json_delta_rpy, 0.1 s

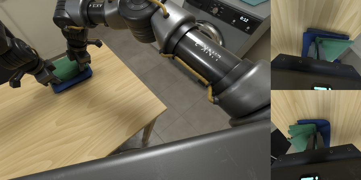R 589 151 51, 6 25 -97, -88 -45 -17, 8. L 535 255 51, 24 -9 -97, 88 45 17, 9. Base. Head -12 58. Camera 116 -14 531, 52 -11 -85, -21 -98 0

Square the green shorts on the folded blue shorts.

{"right": {"position": {"x": 0.9, "y": -0.9, "z": 1.4}, "grip": 0.06}, "left": {"position": {"x": 0.4, "y": 0.3, "z": 2.3}, "grip": 0.05}}
